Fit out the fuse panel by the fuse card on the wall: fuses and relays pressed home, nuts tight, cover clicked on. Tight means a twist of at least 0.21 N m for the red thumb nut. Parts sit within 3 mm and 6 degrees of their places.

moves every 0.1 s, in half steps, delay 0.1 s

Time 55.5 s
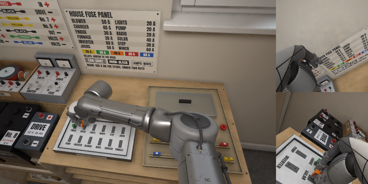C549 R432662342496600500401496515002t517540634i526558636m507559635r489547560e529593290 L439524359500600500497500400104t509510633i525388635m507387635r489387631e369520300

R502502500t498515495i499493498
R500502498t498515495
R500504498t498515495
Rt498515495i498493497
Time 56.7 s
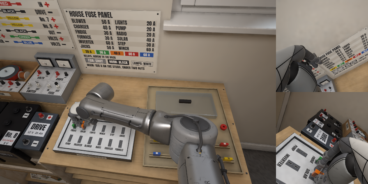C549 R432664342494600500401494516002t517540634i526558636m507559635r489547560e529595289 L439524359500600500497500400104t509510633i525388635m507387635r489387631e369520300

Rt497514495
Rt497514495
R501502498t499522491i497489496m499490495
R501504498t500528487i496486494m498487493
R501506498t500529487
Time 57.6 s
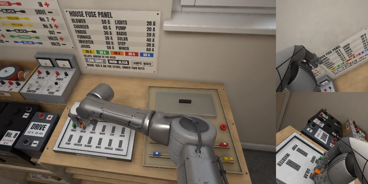C549 R432665342494600500401494516001t517540634i527557636m506558635r489547560e529596289 L439524359500600500497500400104t509510633i525388635m507387635r489387631e369520300

R501514498t499529487
R503516497t499529487
R503514497t499528488
R503514495t499528488
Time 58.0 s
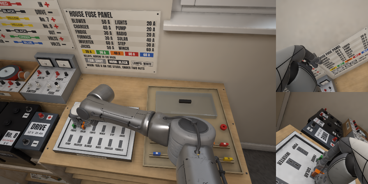C549 R432666342494600500401494516001t517541634i527557636m508558635r489547560e528596289 L439524359500600500497500400104t509510633i525388635m507387635r489387631e369520300

R501516496t499528488
Rt499528488
Rt503530487i495484493
Rt503529487
R503516495t503529487
Rt503530487
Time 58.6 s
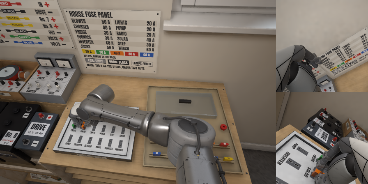C549 R432666343494600500402494516001t517540634i528557636m508558635r489547560e528596289 L439524359500600500497500400104t509510633i525388635m507387635r489387631e369520300

R503514495t503526489i494486494m498488494
R503508495t502523491i495487495m498490495
R503504495t502521492i496488495
R503498497t502520492m499491495
R503494495t502519493i497489495m500491496
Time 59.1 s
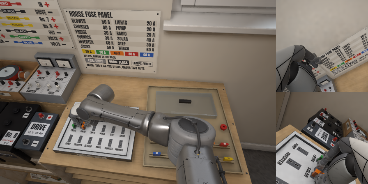C549 R432666342494600500401494516001t517540634i526558636m506559635r489547560e528596289 L439524359500600500497500400104t509510633i525388635m507387635r489387631e369520300

R503492495t501518494i497489496m500492496
Rt501518494
Rt501518494i497489496
Rt501517494
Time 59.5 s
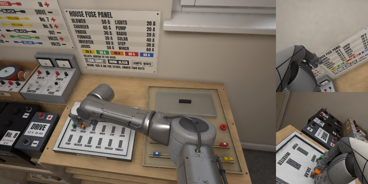C549 R432666342494600499401494516002t517540634i527558636m507559635r489547560e529596289 L439524359500600500497500400104t509510633i525388635m507387635r489387631e369520300

Rt501517494
Rt501517494i497490496
Rt500509497i498495498m500496498
Rt500501500i501500500m500499500
R501496498t500499500i500501500m500501500
Rt500499500
R501492498i499501500m500501500
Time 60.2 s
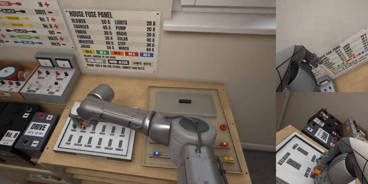C549 R433666342494600500401494516005t516538635i527560637m507561636r489547560e529596289 L439524359500600500497500400104t509510633i525388635m507387635r489387631e369520300

R501486498t500499500
R502478500t499495499i500505499m500505499
R500470500t499491499i500511498m500509498r500498505
R500464498t499493500i499512499m500509499
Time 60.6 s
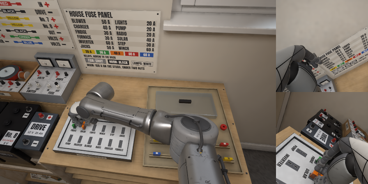C549 R433663342494600500401494516011t516535634i526563636m507564635r489547560e530595289 L439524359500600500497500400104t509510633i525388635m507387635r489387631e369520300

R499464496t500497500i499506499m500505500r500499506
R501472496t500501500i499500500m500501501r500499506
Rm500499501r500499505
Rr500499504
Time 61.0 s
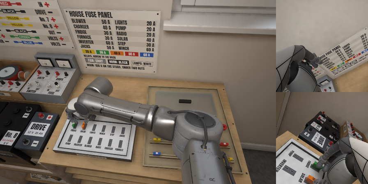C549 R433656342494600500401494516023t515531634i526571635m507571635r489544568e531592290 L439524359500600500497500400104t509510633i525388635m507387635r489387631e369520300

R500498498
hold
hold
R509496496500506498500t500499500m500501499
R519490493501510496500t500497500i500502500m500503499e516492500
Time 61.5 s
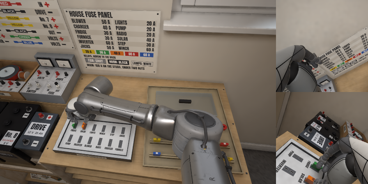C549 R432656342494600500401494516022t515532634i525570635m507570636r489544571e531592290 L439524359500600500497500400104t509510633i525388635m507387635r489387631e369520300

R534486489502518493500m500503500
R546482486502524491500
R553488482500530494500
R558494483499532496500
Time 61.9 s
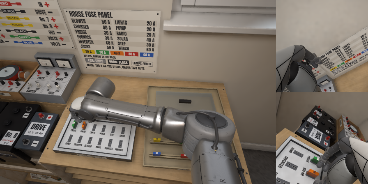C549 R439654341499600501404499528027t515529634i525572635m507573635r489544571e538591289 L439524359500600500497500400104t509510633i525388635m507387635r489387631e369520300

R562498484500534498500
R564498486500534500500
R564500484500536500500
R564500484500538500500
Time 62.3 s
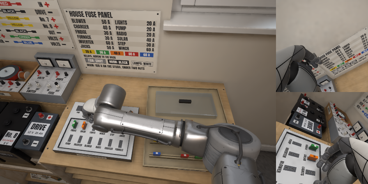C549 R452653338500600501414500551027t515529634i525572635m507573635r489544571e550596281 L439524359500600500497500400104t509510633i525388635m507387635r489387631e369520300

R563500482500538498500
R564500484500538498500
R564502484500538498500
R564502484500538500500
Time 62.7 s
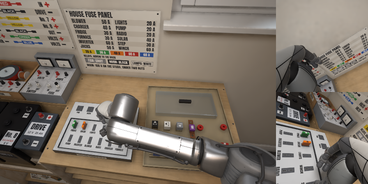C549 R466653335501600500432500573027t515529634i525572635m507573635r489544571e560602271 L439524359500600500497500400104t509510633i525388635m507387635r489387631e369520300

R563502482500538500500
R562504482500538498500e525514461
R562502482500536498500
R560500483500534498500
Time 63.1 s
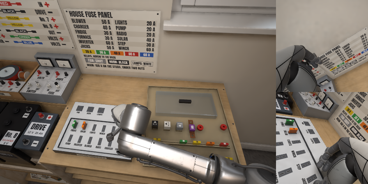C549 R480654332500600500455500589027t515529634i525572635m507573635r489544571e566606261 L439524359500600500497500400104t509510633i525388635m507387635r489387631e369520300

R560502485500534498500
R559504487500532498500
R555504488500530498500
R552502487500528498500
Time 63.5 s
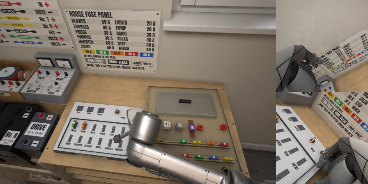C549 R493654330500600500479500598027t515529634i525572635m507573635r489544571e571609253 L439524359500600500497500400104t509510633i525388635m507387635r489387631e369520300

R550502487500524498500
R548502486500520498500e519498479
R546508486500518500500
R544514487500516500500
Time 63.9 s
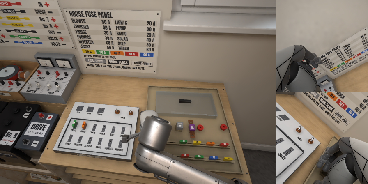C549 R504655327501600499497501600027t515529634i525572635m507573635r489544571e575610246 L439524359500600500497500400104t509510633i525388635m507387635r489387631e369520300

R542530487500514498500
R538540488500512498500
R523540492
R509536496
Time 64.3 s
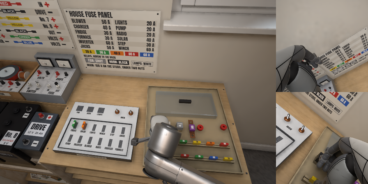C549 R513661325501600499508501600027t515529634i525572635m507573635r489544571e578611239 L439524359500600500497500400104t509510633i525388635m507387635r489387631e369520300

R500528498502500500500e493508498
R498522499
R498514499
R498508499
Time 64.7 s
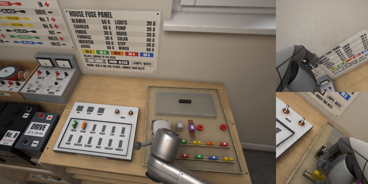C549 R514667325501600500508500600027t515529634i525572635m507573635r489544571e577613237 L439524359500600500497500400104t509510633i525388635m507387635r489387631e369520300

hold
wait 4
R498498499
R496498499
hold
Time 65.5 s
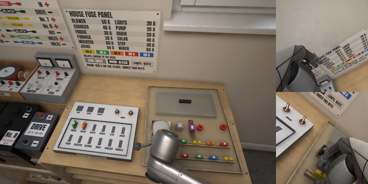C549 R514669325501600500509500600027t515529634i525572635m507573635r489544571e577614237 L439524359500600500497500400104t509510633i525388635m507387635r489387631e369520300

hold
hold
R501498498t500503500i500498500m500496500
R502498500t500502500i500500501m500499500
R502498500500502500500t500507499i500497500m500497499r500500499
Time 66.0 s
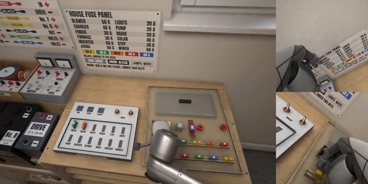C549 R514669325501600500508500600027t515529634i525572635m507572635r489544571e577614237 L439524359500600500497500400104t509510633i525388635m507387635r489387631e369520300

Rt500501500i500498500m500498500r500499500
Rt500503500i500495499m500495500
Rt500502501i500495500r500500501
Rm500495500
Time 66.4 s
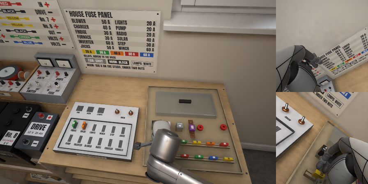C549 R514669325501600500509500600019t516533634i525569635m507568635r489543571e577614237 L439524359500600500497500400104t509510633i525388635m507387635r489387631e369520300

Rt500503500i500496500m500495500
Rt501505500i500495500m500495500
Ri500495500m500495500
Rt501504500i500495500m500495500
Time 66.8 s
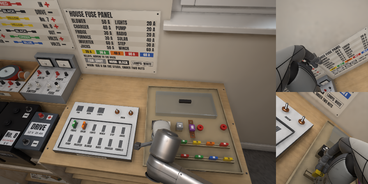C549 R514669325501600500509500600010t516536634i526563635m507562635r489544572e577614237 L439524359500600500497500400104t509510633i525388635m507387635r489387631e369520300

Ri500495500m500495500
Rt500503499i500499499m500499499
Rt501510497i499497498m500497498r500500498
Rt502516494i498495497m499495496r500500497
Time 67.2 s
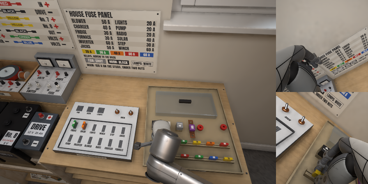C549 R514669325501600500509500600005t516538635i526559636m507559636r489544572e577614237 L439524359500600500497500400104t509510633i525388635m507387635r489387631e369520300

Rt502516494i498493497m499493496r500500497
Rt501515495r500500497
Rt501514496r500500497
Rt501514496r500500497
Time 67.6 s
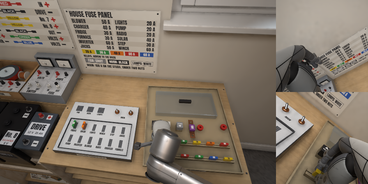C549 R514669325501600500509500600003t517541634i525560635m506559635r489544568e577614237 L439524359500600500497500400104t509510633i525388635m507387635r489387631e369520300

Rt501514495r500500497
Rt501514495r500501497
Rt501514495r500501497
R498496499t501514495r500501497
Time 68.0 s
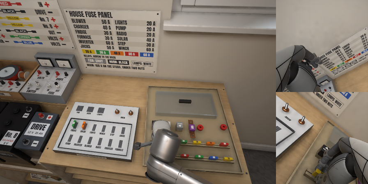C549 R514669325501600500509500600003t517541634i525560635m506559635r489544564e577614237 L439524359500600500497500400104t509510633i525388635m507387635r489387631e369520300

R499488496t501514495
R499478496t501514495r500501498
R498468499500498498500t500514495
R492458500500496498500t500514495r500502499
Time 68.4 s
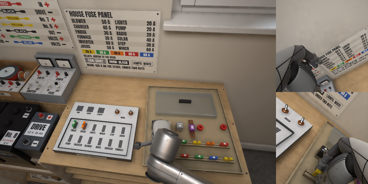C549 R515667325501600500509500600003t517541634i525560635m506559635r489545561e577613237 L439524359500600500497500400104t509510633i525388635m507387635r489387631e369520300

R474440504500488500500t500514495
R457428511498480500500t500514495e502466549
R449446511498474500500t500514495
R449474509500472500500t500514495
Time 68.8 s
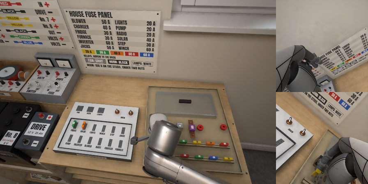C549 R510655326501600499501501600003t517541634i525560635m506559635r489547560e578608243 L440524359500600500497500400104t509510633i525388635m507387635r489387631e369520300

R451492508500470500500t500514495
R451496508500470500500t500514495
R451496508500468500500t500514495
R451498508500466500500t500514495
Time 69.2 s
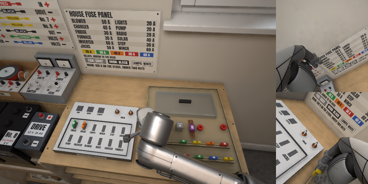C549 R499652329502600499479501598003t517541634i525560635m506559635r489547560e576606250 L439524359500600500497500400104t509510633i525388635m507387635r489387631e369520300

R449496509500464502500t500514495
R449496509500462502500t499514495
R449496509500462502500t499514495
R449496511500462500500t499514495
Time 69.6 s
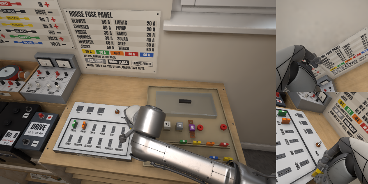C549 R489652331502600500454501589002t517541634i525560635m506559635r489547560e573603257 L439524359500600500497500400104t509510633i525388635m507387635r489387631e369520300

R449496511500462500500t499514495e479470547
R449496511500462502500t499514495
R449496511500462502500t499514495m500493497
R449498509500464502500t499514495
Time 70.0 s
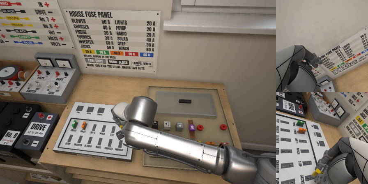C549 R478652333502600500431501573002t517541634i525560635m506559635r489547560e569597266 L439524359500600500497500400104t509510633i525388635m507387635r489387631e369520300

R449498509500466500500t499514495
R449498509500466500500t499514495i499493498
R451496510500468500500t499514495
R451496508500470502500t499514495
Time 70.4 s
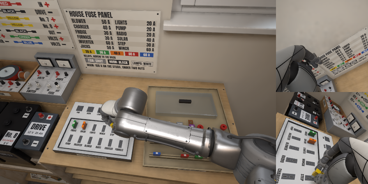C549 R467652335502600501415502552003t517541634i525560635m507559635r489547560e562592275 L439524359500600500497500400104t509510633i525388635m507387635r489387631e369520300

R454498507500472502500t499514495
R456498507500474500500t499514495
R456498507500476500500t499514495
R454498505499480502500t499514495
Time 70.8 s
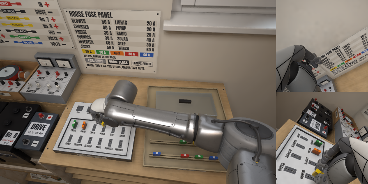C549 R458652338502600501406501533002t517541634i526560635m507559635r489547560e554588283 L439524359500600500497500400104t509510633i525388635m507387635r489387631e369520300

R454502507499484502500t499514495
R457508509499486504500t499514495
R460518506500488508500t499514495
R466524504500492508500t499514495
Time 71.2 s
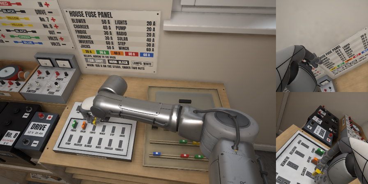C549 R448653340500600500402500520002t517541634i526560635m507559635r489547560e545587288 L439524359500600500497500400104t509510633i525388635m507387635r489387631e369520300

R480524503500496506500t498514495
R494520501t498514495
R501516498t498514495
R501514498t498514495
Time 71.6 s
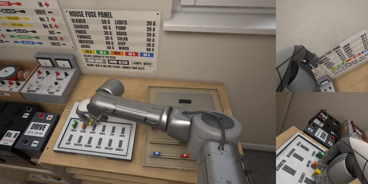C549 R443659341495600499401495516002t517541634i526560635m507559635r489547560e540590288 L439524359500600500497500400104t509510633i525388635m507387635r489387631e369520300

R501510498t498514495
Rt498514495
Rt498514495
R500498498t498514495
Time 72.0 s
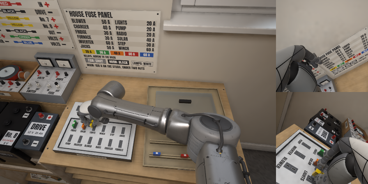C549 R443661341495600500401495516002t517541634i526560635m507559635r489547560e539592288 L439524359500600500497500400104t509510633i525388635m507387635r489387631e369520300

Rt498514495
Rt498514495
Rt498514495
Rt498514495
R501498498t498514495
R503498497t498514495
Rt498514495
Rt498514495
Rt498514495
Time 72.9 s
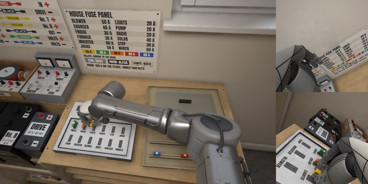C549 R444661341495600500401495516002t517541634i526560635m507559635r489547560e540592288 L439524359500600500497500400104t509510633i525388635m507387635r489387631e369520300

Rt498514495
R501500496502496500500t498514495
R500504494502490501500t498514495
R501506496502488501500t498514495e491496506
R501504496t498514495
R503502497t498514495
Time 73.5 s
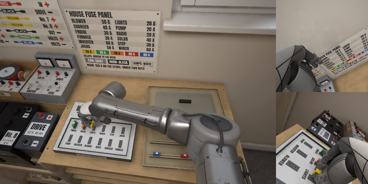C549 R444662341494600501401494511002t517541634i526560635m507559635r489547560e539592288 L439524359500600500497500400104t509510633i525388635m507387635r489387631e369520300

R501502498t498514495
R501502498t498514495
R500502498t498514495
R500502498t498514495
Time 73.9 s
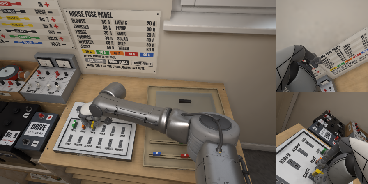C549 R444663340494600501401494510002t517541634i526560635m507559635r489547560e539592288 L439524359500600500497500400104t509510633i525388635m507387635r489387631e369520300

R500504498t498514495
R500504498t498514495
R500504498t498514495
R500504498t498514495
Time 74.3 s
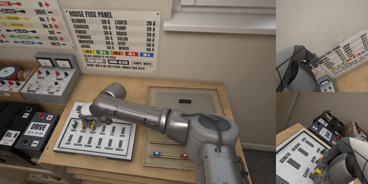C549 R444664341494600501401494510002t517541634i526560635m507559635r489547560e539592288 L439524359500600500497500400104t509510633i525388635m507387635r489387631e369520300

Rt498514495
Rt498513495
Rt498513495
Rt498513495
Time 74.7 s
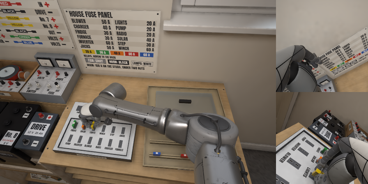C549 R444664341494600501401494510002t517541634i526560635m507559635r489547560e539592288 L439524359500600500497500400104t509510633i525388635m507387635r489387631e369520300

R501502496t499522492i498489496m499490495r500499500
R501504496t500528488i497486494m498487493
Rt500528487
R501506496t500528487i496485494m499486493
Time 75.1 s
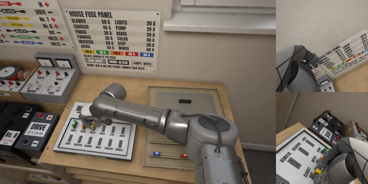C549 R444665341494600501401494510001t517541634i526559635m506559635r489546560e539592288 L439524359500600500497500400104t509510633i525388635m507387635r489387631e369520300

R501508498t500528487
R501510498t500528488r500501500
R501512498t500527488
R501514498t499527488i498485493
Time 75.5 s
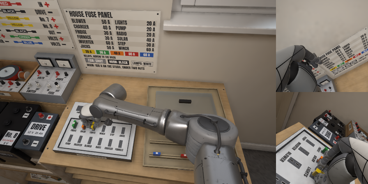C549 R444665341494600501401494510001t517542634i525559635m508559635r489547560e539593288 L439524359500600500497500400104t509510633i525388635m507387635r489387631e369520300

R501516498t499527487
R501518498t499528487
R499516496t499528488i496486494
R501514496t499528488
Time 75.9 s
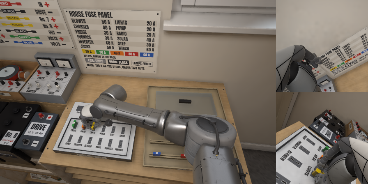C549 R444666341494600501401494510001t517541633i527559635m508559635r489547560e538593288 L439524359500600500497500400104t509510633i525388635m507387635r489387631e369520300

R501516496t499528487
Rt499528488i497485494
Rt503529487
Rt503529487
Rt503529487
R501512498t503525490i497487495m498488494
R501508496t502523491i497488495m498489495
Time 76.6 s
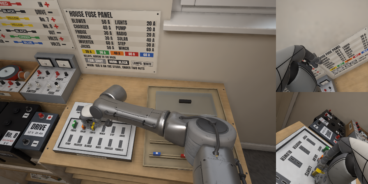C549 R444666341494600501401494510001t517541633i526559635m508559635r489547560e538594288 L439524359500600500497500400104t509510633i525388635m507387635r489387631e369520300

R501504496t502521492i498489496m498490495
R501500496t502519493i498490496m499490496
R501498496t502519493m500491496
R501496496t502518493i498491496
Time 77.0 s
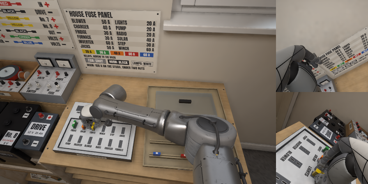C549 R444666341494600501401494510002t517541634i526559635m506559635r489547560e538593288 L439524359500600500497500400104t509510633i525388635m507387635r489387631e369520300

R501494496t501518494
Rt501517494
Rt501517494i498491497m499492496
Rt501517494
Rt501517494
Rt501509497i499496498m499496498
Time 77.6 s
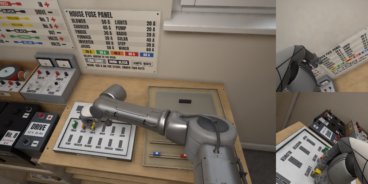C549 R444666341495600501401494510002t517541634i526559636m507559635r489547560e539593288 L439524359500600500497500400104t509510633i525388635m507387635r489387631e369520300

R501498496t500499500i500500499m500499500
Rm501500500
Ri500501500m501500500
R501494498t500500499m500501499
R501486498t500499500i500501500
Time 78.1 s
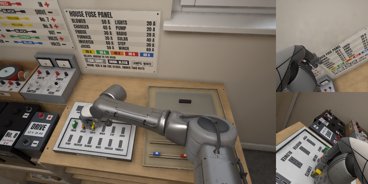C549 R444666340495600501401494510006t517539634i526561635m508560636r489547560e539593287 L439524359500600500497500400104t509510633i525388635m507387635r489387631e369520300

R501476498t499496500i500505500m499505499
R501468498t499491500i500509499m499510499r500498505
R500466498t499493500
R500466498t499497500i500504500m500505500r500499506
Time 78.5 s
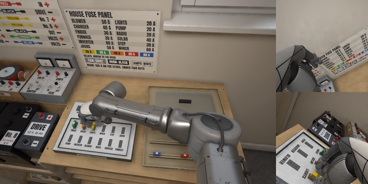C549 R444661340495600501401494510019t516533634i526568635m507568635r489546563e540591288 L439524359500600500497500400104t509510633i525388635m507387635r489387631e369520300

R500474498m500500501r500499506
R500486498r500499505
Rr500498504
Rr500499502
